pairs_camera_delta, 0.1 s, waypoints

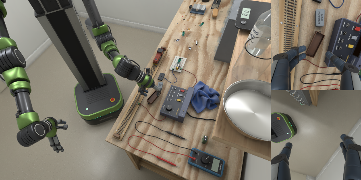R -379 235 891, 11 55 83, 8 83 -56, 126, tips 0 -75 146, 12 74 147, -12 74 147. L 90 19 950, 35 52 78, 89 9 -46, 52, tips 0 35 146, 12 -34 146, -12 -34 147. Camera 1741, -11 -55 -83

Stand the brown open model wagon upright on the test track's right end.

R: position x=+0 y=+0 z=+0 rotation rx=-0.2 ry=-0.6 rz=-0.2 | L: position x=+6 y=-5 z=+3 rotation rx=+5.0 ry=+2.7 rz=+13.5 grip=+1 index index_x=+0 index_y=+0 index_z=+0 middle middle_x=+0 middle_y=+0 middle_z=+0
